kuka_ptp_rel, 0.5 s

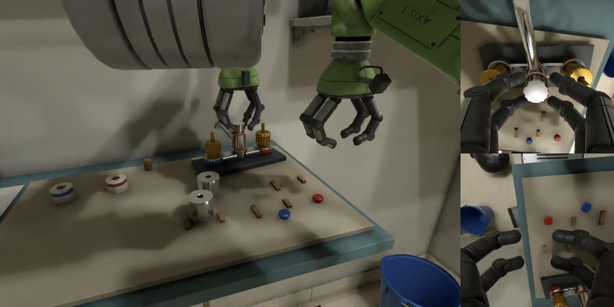R joints -15 -44 85 75 111 158 36, 383 -120 138, 0 0 -100, 0 100 0, 35, tips 19 -26 131, 18 25 131, -18 24 130, -18 -25 131. L joints -20 30 61 1 36 -112 154, 606 9 120, 0 0 -100, 14 -99 0, 30, tips 19 23 147, 18 -23 146, -18 -23 147, -18 22 146. Torso joints 784. Base. Camera -35 187 336, 89 -21 -41, -24 -97 -3

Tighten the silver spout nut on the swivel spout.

R: GRIP(35.3)
L: PTP_REL {A1 -0.04, A2 -0.05, A3 -0.63, A4 1.01, A5 0.29, A6 -0.68, A7 -7.28}
L: GRIP(0.0)
L: SET_thumb({thumb_x 0.0, thumb_y -22.4, thumb_z -7.4})
L: SET_index({index_x 0.0, index_y 29.1, index_z -11.6})
L: SET_middle({middle_x 0.0, middle_y 28.8, middle_z -11.4})
L: SET_ring({ring_x 0.0, ring_y -28.9, ring_z -11.5})
